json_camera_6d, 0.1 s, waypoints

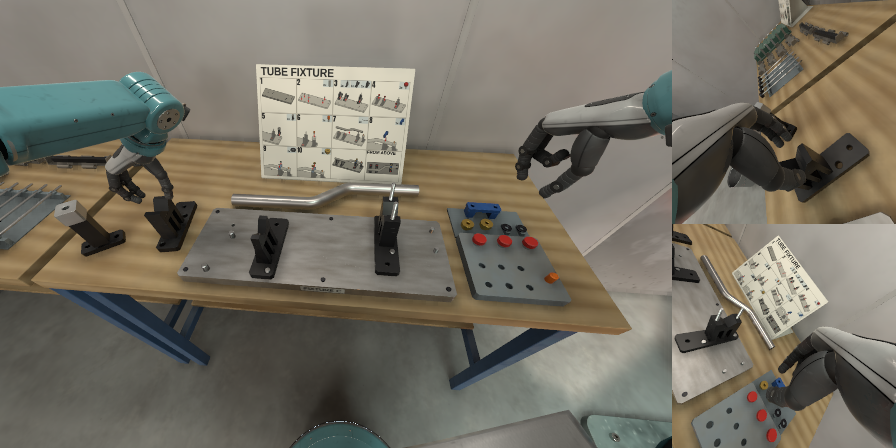R 299 -65 380, -1 67 75, -34 -70 63, 14, tips 15 26 124, 15 68 126, 6 44 74. L -397 -64 551, 0 67 74, 100 -7 6, 46, tips 15 -16 125, 24 -77 126, 7 -78 125. Base. Camera 1337, 0 -67 -75
{"right": {"position": [0.299, -0.065, 0.380], "rotation": [-0.941, 0.249, -0.230, -0.339, -0.702, 0.626], "gripper": 0.014, "thumb": [0.015, 0.026, 0.124], "index": [0.015, 0.068, 0.126], "middle": [0.006, 0.044, 0.074]}, "left": {"position": [-0.397, -0.064, 0.551], "rotation": [-0.091, -0.742, 0.665, 0.996, -0.067, 0.061], "gripper": 0.046, "thumb": [0.015, -0.016, 0.125], "index": [0.024, -0.077, 0.126], "middle": [0.007, -0.078, 0.125]}, "base": [0.000, 0.000, 0.000]}

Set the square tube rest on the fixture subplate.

{"right": {"position": [0.299, -0.065, 0.379], "rotation": [-0.938, 0.255, -0.235, -0.346, -0.701, 0.623], "gripper": 0.014, "thumb": [0.015, 0.026, 0.124], "index": [0.015, 0.068, 0.125], "middle": [0.006, 0.044, 0.074]}, "left": {"position": [-0.398, -0.063, 0.552], "rotation": [-0.086, -0.744, 0.663, 0.996, -0.063, 0.058], "gripper": 0.047, "thumb": [0.015, -0.016, 0.124], "index": [0.024, -0.077, 0.125], "middle": [0.007, -0.078, 0.125]}, "base": [0.000, 0.000, 0.000]}
